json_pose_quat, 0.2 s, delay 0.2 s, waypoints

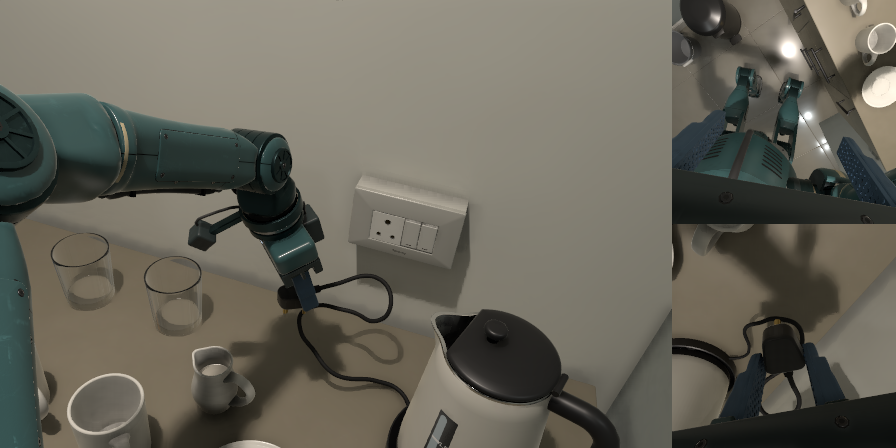R 477 -545 150, 0 -30 -95, 100 -3 1, 37. L 284 -53 459, 0 0 -100, 0 -100 0, 110. Camera 13 -308 640, 69 -41 -59, -46 -89 9
{"right": {"position": [0.477, -0.545, 0.150], "rotation": [0.110, 0.710, 0.687, -0.108], "gripper": 0.037}, "left": {"position": [0.284, -0.053, 0.459], "rotation": [0.001, 1.000, 0.001, 0.000], "gripper": 0.110}}

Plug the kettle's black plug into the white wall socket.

{"right": {"position": [0.471, -0.559, 0.150], "rotation": [0.182, 0.789, 0.575, -0.121], "gripper": 0.000}}
